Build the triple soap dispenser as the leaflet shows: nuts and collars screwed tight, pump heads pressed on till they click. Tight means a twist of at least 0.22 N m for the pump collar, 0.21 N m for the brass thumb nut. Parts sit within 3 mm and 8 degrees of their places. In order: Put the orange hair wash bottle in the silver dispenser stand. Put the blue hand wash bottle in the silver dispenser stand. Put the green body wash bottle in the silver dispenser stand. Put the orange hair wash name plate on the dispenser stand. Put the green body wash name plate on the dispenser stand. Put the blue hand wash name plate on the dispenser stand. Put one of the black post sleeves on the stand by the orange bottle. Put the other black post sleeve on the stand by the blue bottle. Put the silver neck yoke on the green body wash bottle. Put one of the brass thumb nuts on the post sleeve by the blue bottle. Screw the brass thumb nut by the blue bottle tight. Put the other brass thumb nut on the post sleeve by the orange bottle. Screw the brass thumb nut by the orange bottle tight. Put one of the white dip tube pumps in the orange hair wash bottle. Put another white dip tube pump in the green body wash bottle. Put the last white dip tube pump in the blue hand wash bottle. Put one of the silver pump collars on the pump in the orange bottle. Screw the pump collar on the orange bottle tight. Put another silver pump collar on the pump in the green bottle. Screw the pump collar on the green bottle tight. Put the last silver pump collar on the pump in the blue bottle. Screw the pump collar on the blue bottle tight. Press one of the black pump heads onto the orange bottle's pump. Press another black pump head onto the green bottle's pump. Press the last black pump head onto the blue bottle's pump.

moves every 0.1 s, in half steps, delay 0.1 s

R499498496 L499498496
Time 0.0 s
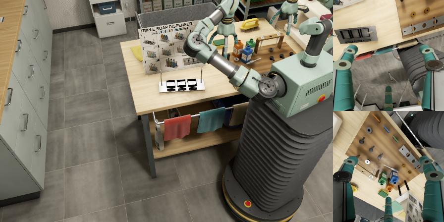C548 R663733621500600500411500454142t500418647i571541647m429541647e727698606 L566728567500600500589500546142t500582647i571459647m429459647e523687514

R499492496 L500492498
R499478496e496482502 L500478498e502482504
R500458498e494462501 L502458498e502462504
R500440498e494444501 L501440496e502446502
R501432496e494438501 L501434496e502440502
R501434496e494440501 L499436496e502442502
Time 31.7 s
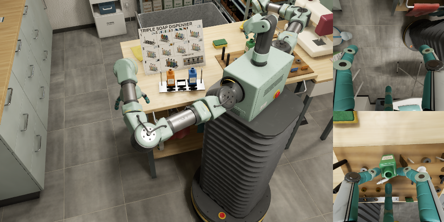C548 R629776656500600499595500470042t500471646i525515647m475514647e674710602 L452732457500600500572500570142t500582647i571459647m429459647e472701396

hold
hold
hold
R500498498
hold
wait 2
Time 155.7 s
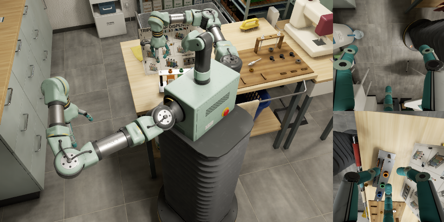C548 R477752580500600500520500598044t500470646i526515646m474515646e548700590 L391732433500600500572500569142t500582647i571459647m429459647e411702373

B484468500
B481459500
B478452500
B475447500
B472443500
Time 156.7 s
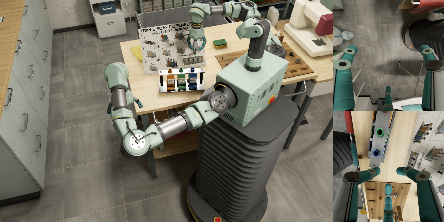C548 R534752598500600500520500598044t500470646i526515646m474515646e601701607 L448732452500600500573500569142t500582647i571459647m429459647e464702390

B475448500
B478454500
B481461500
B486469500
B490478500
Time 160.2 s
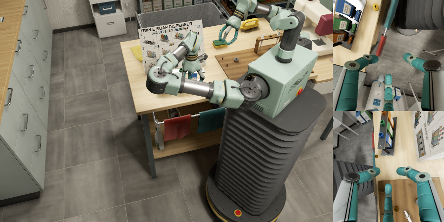C548 R575750614451576457531562572044t500470646i526515646m474515646e669721618 L521747522500600499588500452058t500544647i529483647m471483647e483691460

R526494511461512525500 L584534622502576500500t500494499i498501499m502501499
R526496511461512525500 L582534619502576500500t500491497i487507495m513507495
R524496511459510523500 L581544613502570500500t500496500i499500500m501500500
R524496511459510523500 L577556601502564500500t500491498i490506497m510506497
R522498511459508523500 L569572582502554500500t500482494i481511491m519511491
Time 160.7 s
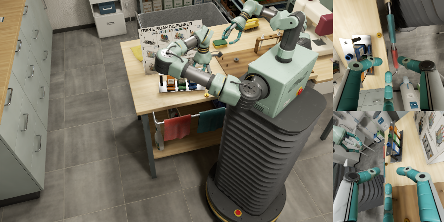C548 R580749617436552444524583550044t500470646i526515646m474515646e678728614 L537755546500600499554500416039t500532646i522487645m478487645e490691490

R522498511459508523500 L556582563502542500500t500500501i505498501m495498501
R524500511458508521500 L535590540502530500500
R523498509458506521500 L519594520502520500500
R525498509458506521500 L507596507e507574521
R523498507460504521500 L504594501
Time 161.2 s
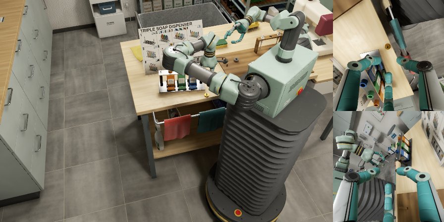C548 R584749619427525436512596524044t500470646i526515646m474515646e682735612 L546772557500600500531500405043t500530647i526486646m475486646e498700506

R521498507464502519500 L502592500t500501500
R519498506466502516500 L502592498
R515498504472500514500 L500586498
R512498502475500511500 L500574498
R508498499483500508500 L500550498
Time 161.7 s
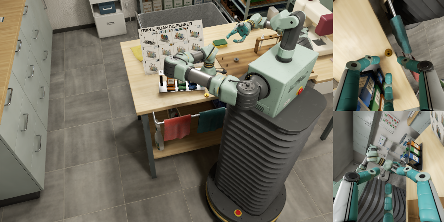C548 R588748621424501434501600500044t500470646i526515646m474515646e682741609 L546791557500600500530500405046t500531647i527485646m473485646e498713508

hold
L500508498
R501496496
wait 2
R499496496
hold
R497494492
hold
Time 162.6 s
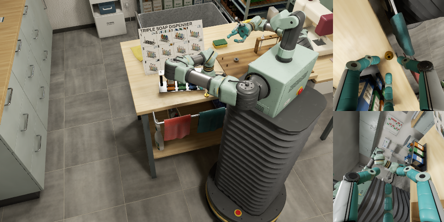C548 R589748621424495435498600494044t500470646i526515646m474515646e682743609 L546796557500600500530500405046t500531647i527485646m473485646e499718508

hold
R499496494
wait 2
L503516496
L507532495
L509544495
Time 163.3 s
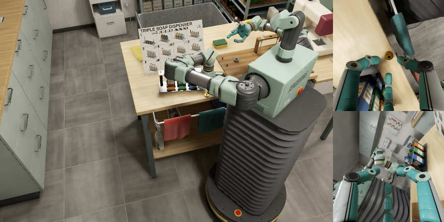C548 R588748621424495435498600494044t500470646i526515646m474515646e682743609 L546796557500600500530500405046t500531647i527485646m473485646e499718508

L507546495
L505546495
L501542496
L501528496
L499516496
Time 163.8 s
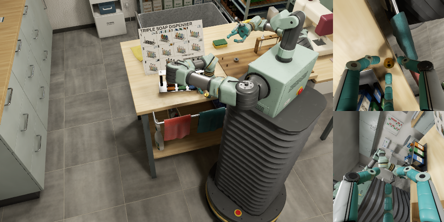C548 R588748621424495435498600494044t500470646i526515646m474515646e682743608 L548805557500600500530500405046t500531647i527485646m473485646e500724509

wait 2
Li500499501
Lm500499501
Lt500495500i497501501m503501501
Lt500488500i490505500m510505500
L501500496t500488500i489506500m511506500
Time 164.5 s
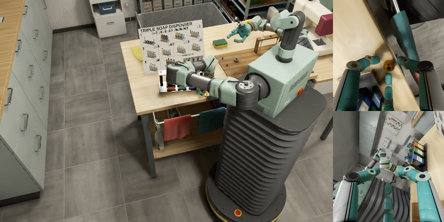C548 R588748621424495435498600494044t500470646i526515646m474515646e682743609 L548807557500600500530501405045t500530647i526485647m473485647e501726509

Lt500489500i489506500m512506500
Li495503500m505503500
L499500496t500499499m501501499
Lt500487493i484509490m516510490
Lt500477486i471517479m529517479
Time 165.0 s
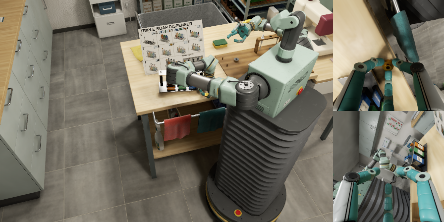C548 R588748621424495435498600494044t500470646i526515646m474515646e682743609 L548807557499600501530501405024t500519648i517490647m482489648e501725509

L499498496t500469480i464521469m537521469
L500484500t500469480i464520470m538522469
L501472504i464517471m538523468
L497462510i464514472m537525467e501484506
L496462515t500474483i463507473m535530466
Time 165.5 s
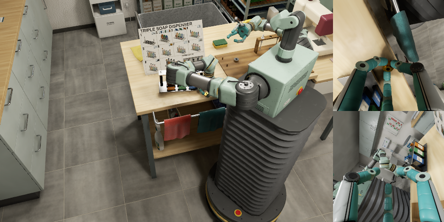C548 R588748621424495435498600494044t500470646i526515646m474515646e682743609 L547806557500600500530500405017t500513644i515500644m486485646e501725509

L496472513t500477485i461503474m531535466
Li460499474m527539467
Li459497474m524540469
Lt501477484i458496474m523541468
hold
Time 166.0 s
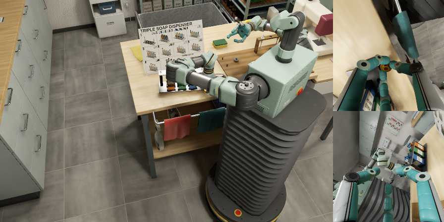C548 R588748621424495435498600494044t500470646i526515646m474515646e682743609 L547801560500600500530500405017t500511643i517504643m492480644e501722510

Lt501476484i457494474m524542467
L502496500t501475484i457493474m525542466
L516496514t501476484m532538464
L532496530t501486491i474511479m551512461
L548496544t500521514i527501517m487477517
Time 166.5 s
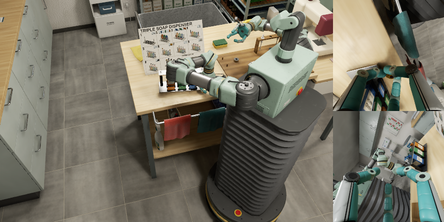C548 R588748621424495435498600494044t500470646i526515646m474515646e682743609 L547801560500600500530500405017t500492631i484487630m497520629e501722511

L557496553i530497521m487478517
L562496559t500523514i529497519m488478515
L564496560t500512506i517497509
L562496561i509503503m501491502
L562498559
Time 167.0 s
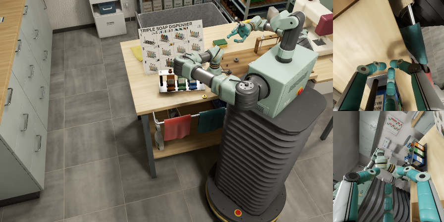C548 R588748621424495435498600494044t500470646i526515646m474515646e682743609 L558801571500600500530500405012t500513646i508489645m485499645e511723521

L552508548
L541520535t500501500
L525530519
L513532508e523534509
L504522501
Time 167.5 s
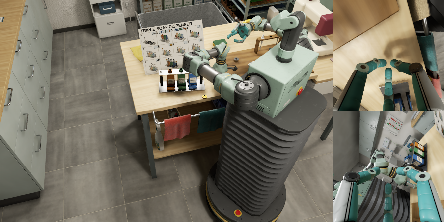C548 R588748621424495435498600494044t500470646i526515646m474515646e682743609 L567803580500600500530500405013t500514646i513493646m487493646e522725530

hold
hold
hold
hold
L499500496t500509500i508496500m493496500
Lt500513500i511494500m489494500
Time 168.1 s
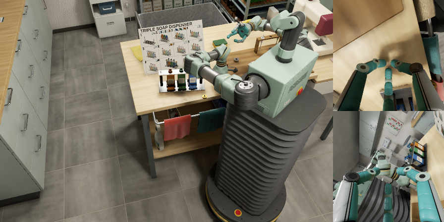C548 R588748621424495435498600494044t500470646i526515646m474515646e682743609 L568807581500600500530500405013t500514646i513493646m487493646e523728530

hold
hold
hold
hold
L500498498500500498500
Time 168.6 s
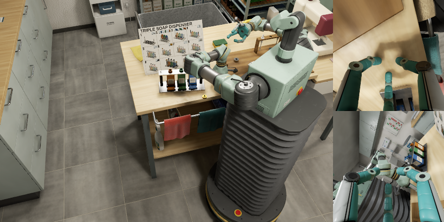C548 R588748621424495435498600494044t500470646i526515646m474515646e682743609 L568807581500600500530500405038t500527646i523487647m476487646e523728530

hold
L500498500
L500498498
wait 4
L499498496
Lm500499500
hold
hold
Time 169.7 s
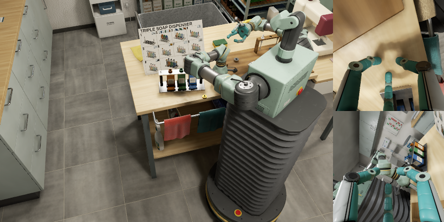C548 R588748621424495435498600494044t500470646i526515646m474515646e682743609 L568807581501600500530500405038t500527646i523487647m476486646e523728529

L498474496t500504500i504498500m496498500
L495452493i505497500m496497501
L479438478i503498500m497498500
L461442461m499500500
L444458443
L437474431
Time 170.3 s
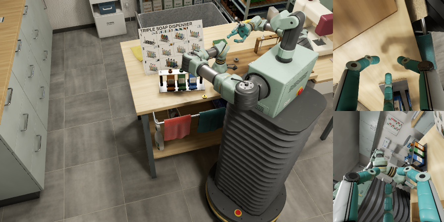C548 R588748621424495435498600494044t500470646i526515646m474515646e682743609 L565800579500600500530500405047t500531646i527484647m473484647e519723528

L436486422e430492438
L435494418e433496436
L435496416e432500428
L433496418
L438498423
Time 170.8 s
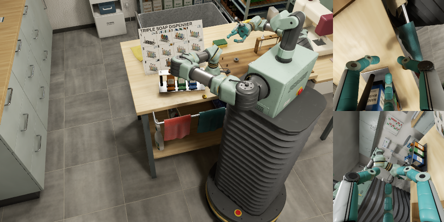C548 R588748621424495435498600494044t500470646i526515646m474515646e682743609 L553797565501600500530500405047t500531646i527484647m473484647e505720515

L445500430500500502500
L461500450
hold
hold
hold
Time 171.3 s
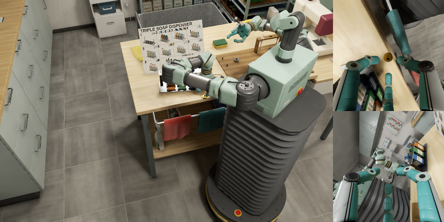C548 R588748621424495435498600494044t500470646i526515646m474515646e682743609 L543797553500600501530501405047t500531646i527484647m473484647e496719504

hold
hold
L500512502
L503524508
L505532509
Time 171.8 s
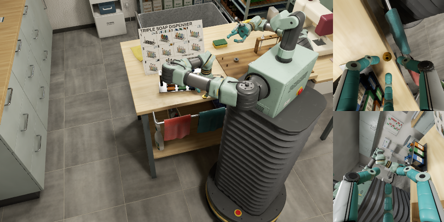C548 R588748621424495435498600494044t500470646i526515646m474515646e682743609 L543797553500600500530500405047t500531646i527484647m473484647e496719504

L505532507
L502530502
L500526498
L499524496
L501522496
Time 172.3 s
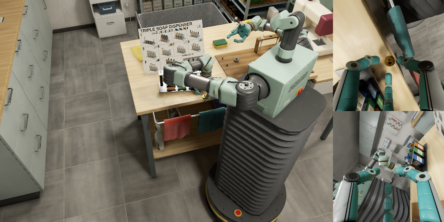C548 R588748621424495435498600494044t500470646i526515646m474515646e682743609 L543804555500600500530500405047t500531646i527484647m473484647e497723505

L501516496
hold
hold
hold
hold
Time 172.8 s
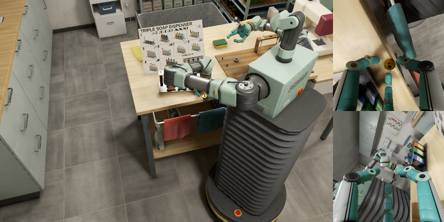C548 R588748621424495435498600494044t500470646i526515646m474515646e682743609 L543807554500600500530500405047t500531646i527484647m473484647e498725505

Lt500492500i493504500m507504500
Lt500489500i490506500m510506500
Lt500489500i490506500m510506500
Lt500492500i492504500m508504500
Lt500496499i495503498m505503498
Lt500494497i492505496m508505496
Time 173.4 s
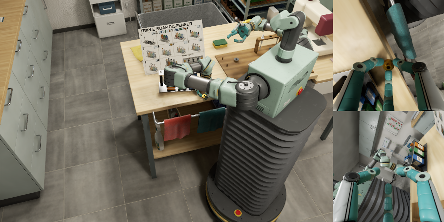C548 R588748621424495435498600494044t500470646i526515646m474515646e682743609 L543807554500600500530500405024t500520647i518490647m482490647e498725505

hold
hold
L502498498
Li493503497
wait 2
L499494504
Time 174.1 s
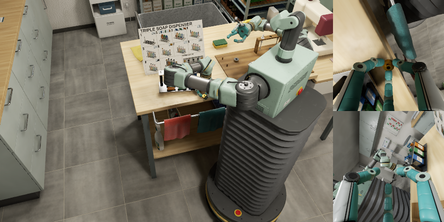C548 R588748621424495435498600494044t500470646i526515646m474515646e682743609 L543807554500600500530500405022t500519646i517490646m483491646e498725505

L498492514
L495492525
L494492531
L497494537
L505496542
